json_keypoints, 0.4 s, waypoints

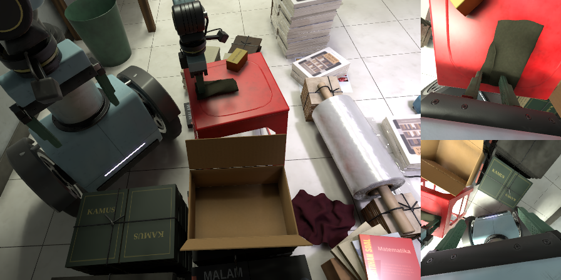R 381 -41 652, 0 0 -100, 0 -100 0, 110. L 297 291 435, 2 -2 -100, 80 -60 3, 36. Camera 767 -70 979, -46 35 -82, 72 69 -11
{"right": {"points": [380.4, -41.2, 772.3, 380.5, 23.8, 652.3, 380.5, -106.2, 652.3]}, "left": {"points": [294.5, 293.9, 554.7, 319.8, 274.2, 435.6, 274.8, 307.9, 433.8]}}

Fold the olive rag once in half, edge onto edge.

{"left": {"points": [293.1, 295.3, 551.3, 316.7, 276.9, 432.2, 274.9, 308.2, 430.5]}}
